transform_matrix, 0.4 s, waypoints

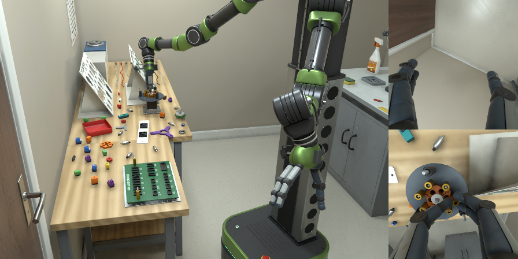R 430 -694 931, -2 -6 -100, -25 -97 7, 3, tips 0 -10 145, 12 9 146, -12 13 147. L 532 685 1090, 33 34 -88, -94 6 -33, 126, tips 0 75 145, 12 -74 147, -12 -74 147. Base. Camera 1101 1258 1654, -40 -81 -43, -90 44 1
right matrix: 0.967 -0.252 -0.024 0.430 -0.253 -0.965 -0.065 -0.694 -0.006 0.069 -0.998 0.931; gripper: 0.003; thumb: 0.000 -0.010 0.145; index: 0.012 0.009 0.146; middle: -0.012 0.013 0.147
left matrix: 0.060 -0.941 0.334 0.532 -0.937 0.063 0.345 0.685 -0.346 -0.333 -0.877 1.090; gripper: 0.126; thumb: 0.000 0.075 0.145; index: 0.012 -0.074 0.147; middle: -0.012 -0.074 0.147
base: 0.000 0.000 0.000

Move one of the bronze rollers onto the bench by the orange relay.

right matrix: 0.967 -0.252 -0.024 0.429 -0.253 -0.965 -0.064 -0.694 -0.007 0.068 -0.998 0.933; gripper: 0.000; thumb: 0.000 -0.006 0.144; index: 0.012 0.007 0.146; middle: -0.012 0.011 0.147
left matrix: 0.059 -0.941 0.334 0.532 -0.936 0.063 0.345 0.685 -0.346 -0.333 -0.877 1.090
